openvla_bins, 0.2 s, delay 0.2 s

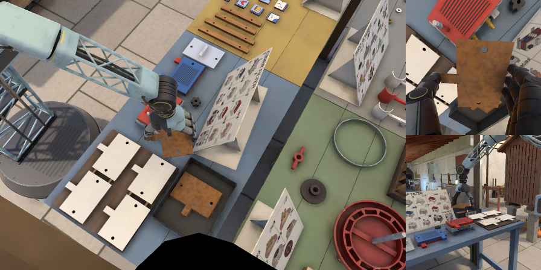R -118 -4 1177, -1 41 91, 99 -14 8, 142, tips 0 -84 177, 30 82 179, 0 82 179, -30 81 179. Base. Camera 1222, 3 -41 -91

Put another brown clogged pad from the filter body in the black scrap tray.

146 170 119 129 110 87 213 128 128 128 128 128 128 128 128 128 128 128 128 128 128 128
